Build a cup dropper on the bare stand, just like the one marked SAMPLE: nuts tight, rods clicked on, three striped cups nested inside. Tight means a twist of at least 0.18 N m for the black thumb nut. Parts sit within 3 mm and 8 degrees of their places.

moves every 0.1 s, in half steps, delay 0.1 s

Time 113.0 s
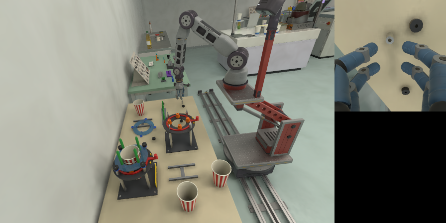C534 R511691582500600500467500406036t518474646i518526647m482526647r482475647e532537571

hold
hold
hold
R499526497t500503500i500497500m500496500r500503500
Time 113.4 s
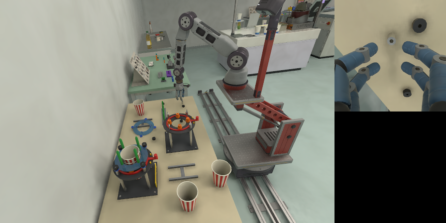C534 R511692582500600500467500406036t518474646i518526647m482526647r482475647e532537572

R497552496t500506500i500493500m500493500r500507500
R499560497t500509500i500490500m500490500r500510500
R501544498500502500500t500510500i500489500m500489500r500511500
R500524500t500503500i500498499m500498499r500502499
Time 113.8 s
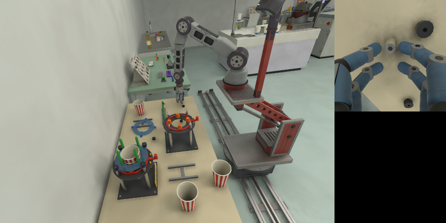C534 R511702582500600500467500406018t518483646i518517647m482516647r482484647e527546574

R500508500500500500500t501504498i500492497m500492497r500508497
Rt501509496i500485494m500485494r500515494
R500500500t500515494i500478491m500478491r500522491
Ri500481492m500484493r500516493
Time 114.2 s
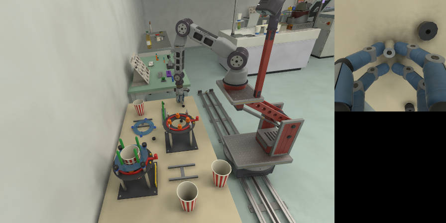C534 R511703582500600500467500406010t519486645i518512645m482506643r482494643e526547574

hold
hold
R498478495
R496454482
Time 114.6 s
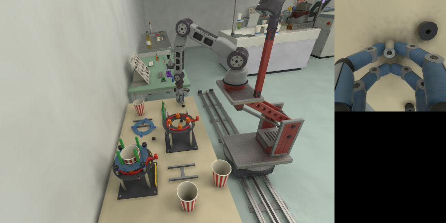C534 R511702582500600500467500406010t518487645i518512645m482505643r482494643e527546573

R489438446
R482436408
R479438385
R476440382
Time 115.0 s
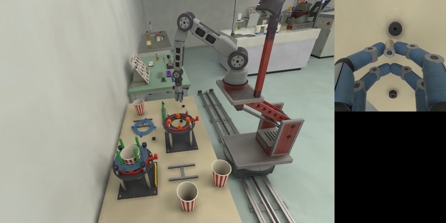C534 R508689565500600501467500406010t518487645i518512645m482505643r482494643e529534558

R476442379498500499500
R477442380
R477444380
R476442382
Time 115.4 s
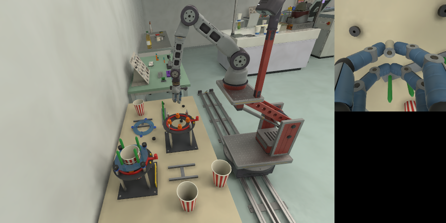C534 R502677541500600501467501406010t518487645i518512645m482505643r482494643e533525538

R476442382
R476442382
R479444381
R476442382
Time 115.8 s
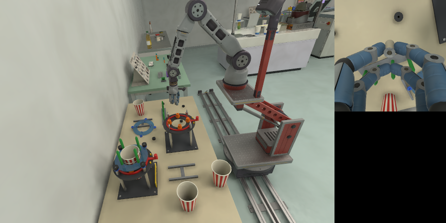C534 R497665516500600501467501406010t518487645i518512645m482505643r482494643e541518522

R476442382
R476442382
R479446381
R478452378
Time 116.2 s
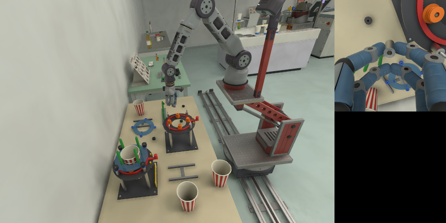C534 R492653492500600501467501406010t518487645i518512645m482505643r482494643e547515510

R476466375
R475478372
R476486370
R477492373497500501500
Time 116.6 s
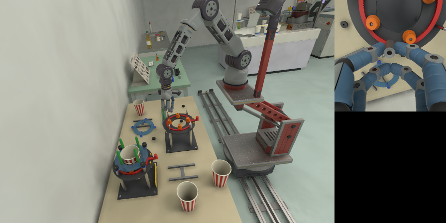C534 R487647465500600501467501406010t518487645i518512645m482505643r482494643e547520498

R481496391
R483500415
R489512450
R496524479
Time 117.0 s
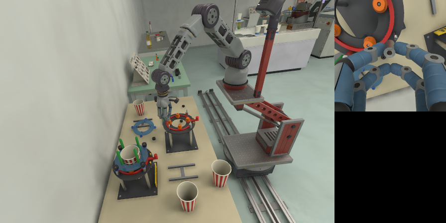C534 R483648447500600500467500406010t518487645i518512645m482505643r482494643e545527489

R500518496
hold
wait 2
R500502500
R500506500
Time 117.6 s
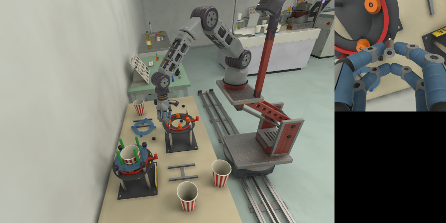C534 R483650447500600500467500406010t518487645i518512645m482505643r482494643e544528488

R501512498
R501512498
R500512500
R500512500
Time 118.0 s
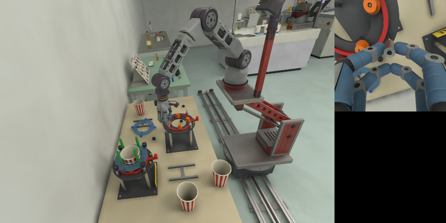C534 R483652446500600500467500406010t518487645i518512645m482505643r482494643e543529487

R500512500
R500510500
R500510500
R500512500
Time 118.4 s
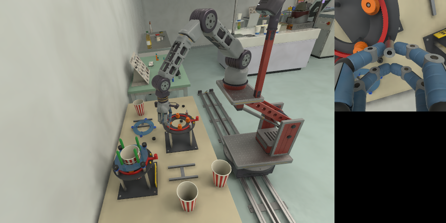C534 R483655447500600500467500406010t518487645i518512645m482505643r482494643e542530487

R500512500
R500510500
R500510500
R500510500
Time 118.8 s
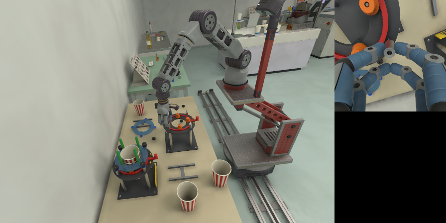C534 R483657447500600500467500406010t518487645i518512645m482505643r482494643e542531486

R500512500
R500512500
R500512500
R500510500
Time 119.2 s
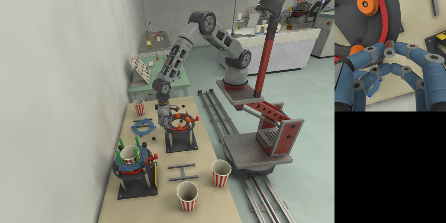C534 R483659447500600500467500406010t518487645i518512645m482505643r482494643e541533485

R500510500
R498510499
R498510499
R500512500
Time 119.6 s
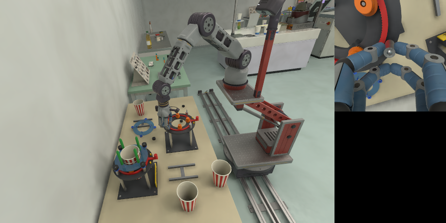C534 R483662447500600500467500406010t518487645i518512645m482505643r482494643e540534485

R500512500
R500512500
R501508498
hold
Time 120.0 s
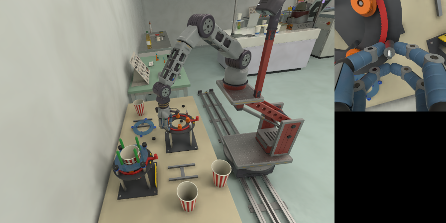C534 R483664447500600500467500406010t518487645i518512645m482505643r482494643e539535484

hold
hold
Rt500506497i500490496m500494497r500506497
R498498499t500499500i500499500m500499500r500501500
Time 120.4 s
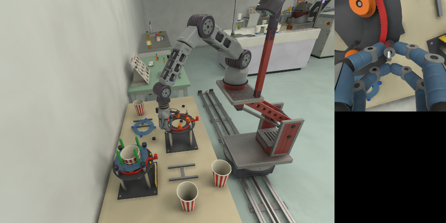C534 R483664446500600500467500406010t518487645i518512645m482506643r482494643e539535484

Ri500501500m500501500r500499500
hold
Rt500500499i500501500m500501500r500499500
Ri500501500
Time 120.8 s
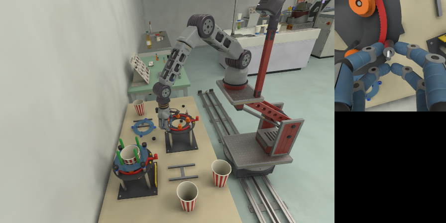C534 R483664446500600500467500406014t518484646i518514646m482507643r482493643e539535484

Rt500497500i500504500m500503500r500497500
Rt500497500i500503500
hold
Rt500499501i500502501m500507502r500493502
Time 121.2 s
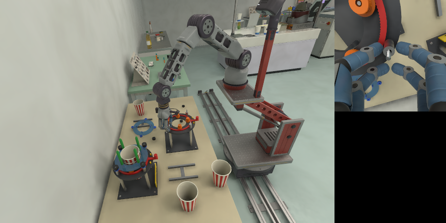C534 R483664446500600500467500406020t518481645i518517646m482510643r482490643e539535484

R500496500t500499501i500503501m500509503r500491503
R502476501t500495501i500507501m500512503r500488503
R499452506t500492500i500510500m500513501r500488501
R486432524500506500500t500490500i500511500m500512500r500488500
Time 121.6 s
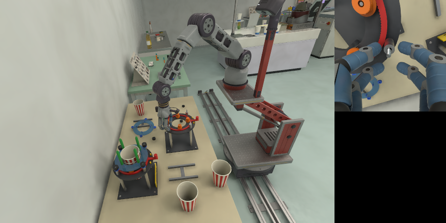C534 R483659447500600500467500406031t518477646i518523647m482522646r482478646e541532486

R471430548501514498500
R452462579501520498500m500505500r500495500
R439504601500526500500
R434538610500528500500
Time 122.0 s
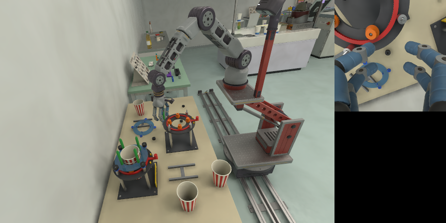C534 R474651461500600500454500411045t518470646i518530647m482530646r482470646e539528495

R438550607500528500500
R439566601500526500500
R443572599500526500500
R442578596502524501500
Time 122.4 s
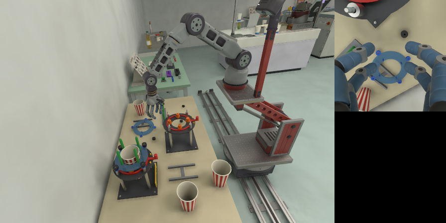C534 R462664483501600499438500422045t518470646i518531647m482530646r482470646e528537505

R442578596502524501500
R443578594502524501500
R447576592499524502500
R455566578499520502500
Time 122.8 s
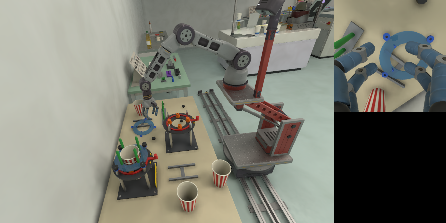C534 R451680503501600500425500433045t518470646i518531647m482530646r482470646e517551515

R464556560501516503500
R479544534502510501500
R491534516
R498518503
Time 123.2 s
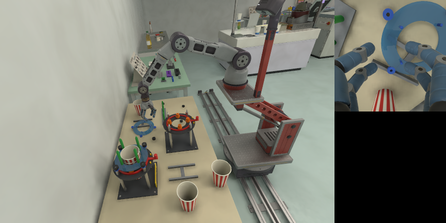C534 R446690511501600500420500440045t518470646i518531647m482530646r482470646e512560520

hold
hold
hold
R500520500508496502500
R500540500515494502500
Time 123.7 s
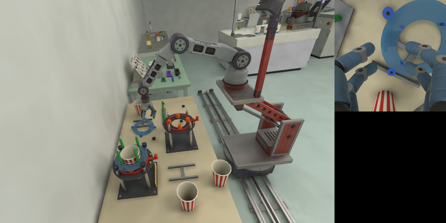C534 R446691511500600500420500439045t518470646i518531647m482530646r482470646e511561519

R501548498518494501500
R500540500515494502500
R501530498
R500524500
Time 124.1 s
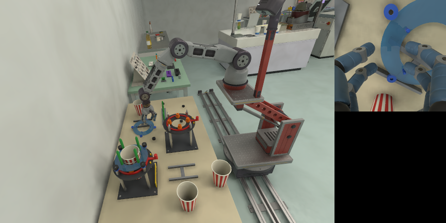C534 R446700512499599511423507436045t518470646i518531647m482530646r482470646e510568515

R500514500
R500512500
hold
hold
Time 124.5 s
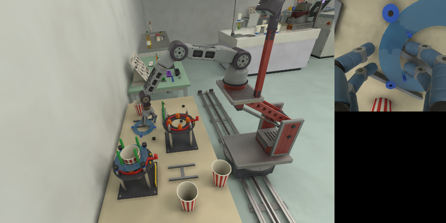C534 R446703512499599512423507436045t518470646i518531647m482530646r482470646e509570515

hold
Rt500503500i500497500m500497500r500503500
Rt500507500i500493500m500494500r500506500
Rt500509500i500490500m500491500r500509500
Rt500504500i500496500m500496500r500504500
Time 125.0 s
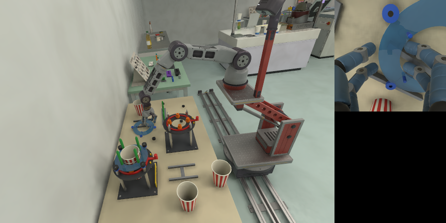C534 R446703512499599512423507436036t518475646i518527647m482526646r482474646e509570515

Rt500506498i500489497m500490498r500510498
Rt500516494i500476490m500477491r500523491
Rt500525489i500463482m500465483r500535483
Rt500519492i500472488m500473488r500528488
Rt500517493i500475490m500476490r500524490
